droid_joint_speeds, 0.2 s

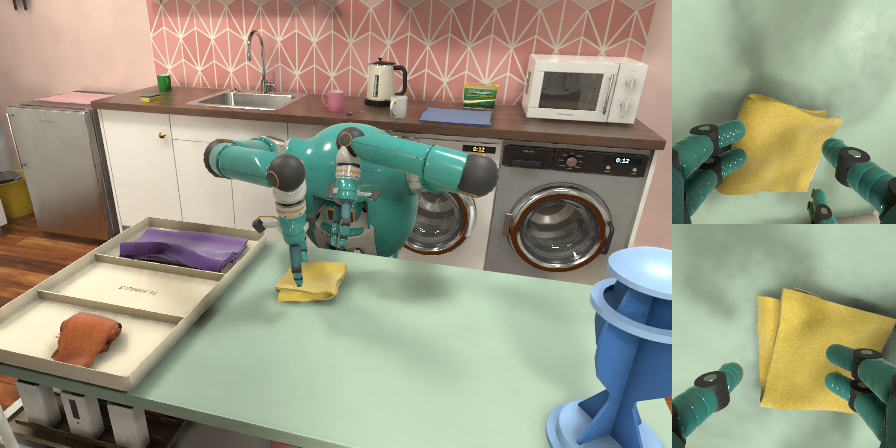R joints 137 32 -79 60 -68 102 40, 554 22 882, -19 1 -98, -92 -35 17, 61, tips 0 -40 145, 12 39 147, -12 39 147. L joints 132 59 -63 133 -89 102 124, 428 81 897, 41 2 -91, 85 35 40, 56, tips 0 37 146, 12 -36 147, -12 -36 147. Torso joints 280. Base. Camera 1433 367 1408, -88 -26 -41, -29 96 1

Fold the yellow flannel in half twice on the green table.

[0.01, -0.06, 0.05, 0.06, -0.08, 0.01, -0.51, 0.51, 0.000, 0.000, 0.000, 0.000, 0.000, 0.000, 0.000, 0.000, 0.000, 0.07, -0.02, -0.12, -0.16, 0.16, -0.03, 0.51, 0.55, 0.000, 0.000, 0.000, 0.000, 0.000, 0.000, 0.000, 0.000, 0.000, -0.001, 0.000, 0.000, 0.00]
